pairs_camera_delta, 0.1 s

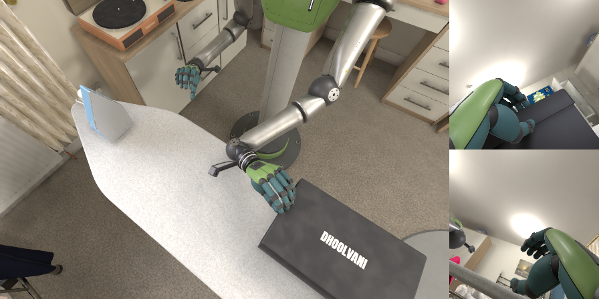R -125 -217 869, -3 94 -33, -3 -33 -94, 52, tips 15 14 124, 21 80 125, 4 81 125, -13 80 122, -28 83 109. L 137 147 588, 50 85 -16, -13 26 96, 23, tips 16 -29 124, 21 -67 126, 4 -67 125, -13 -66 122, -28 -65 109. Camera 1588, -2 -46 -89

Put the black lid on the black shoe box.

R: grip=+1 thumb thumb_x=+0 thumb_y=+0 thumb_z=+0 index index_x=+0 index_y=+0 index_z=+0 middle middle_x=+0 middle_y=+0 middle_z=+0 ring ring_x=+0 ring_y=+0 ring_z=+0 little little_x=+1 little_y=-1 little_z=+0 | L: position x=-1 y=+1 z=+3 rotation rx=-0.2 ry=+0.3 rz=-0.1 grip=-15 thumb thumb_x=+2 thumb_y=-23 thumb_z=-9 index index_x=+0 index_y=+11 index_z=-3 middle middle_x=+0 middle_y=+8 middle_z=-3 ring ring_x=+0 ring_y=+2 ring_z=-1 little little_x=+0 little_y=+0 little_z=+0
